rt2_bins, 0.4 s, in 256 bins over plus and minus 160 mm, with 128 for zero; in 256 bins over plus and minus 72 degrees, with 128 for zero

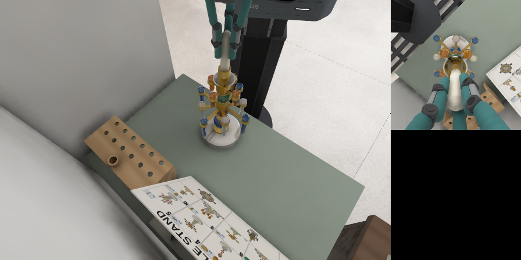R 395 -74 371, 0 0 -100, 49 87 0, 20. Base. Camera 792 -32 706, -48 -17 -86, -21 97 -7

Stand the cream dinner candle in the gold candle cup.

0 128 128 125 128 128 128 227 128 128 128
